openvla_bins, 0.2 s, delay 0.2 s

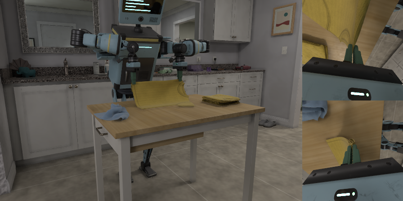R -108 -111 1246, 1 98 18, -46 -16 87, 4. L 197 -145 1404, 2 98 19, -46 -16 87, 5. Base. Camera 1017, -1 -98 -18

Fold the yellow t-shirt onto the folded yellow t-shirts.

123 108 134 128 128 128 0 123 108 133 128 128 128 16 128 128 128
